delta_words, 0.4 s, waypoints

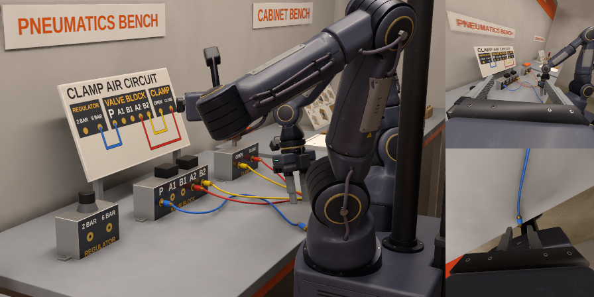R 202 504 1577, 14 97 -22, 84 0 54, 31. L -16 186 1187, -8 7 99, 100 -5 8, 110. Base. Camera 587, 0 23 97, 100 0 0

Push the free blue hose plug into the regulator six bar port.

R right 8 down 68 near 13 ccw 1 L right 0 B500500500
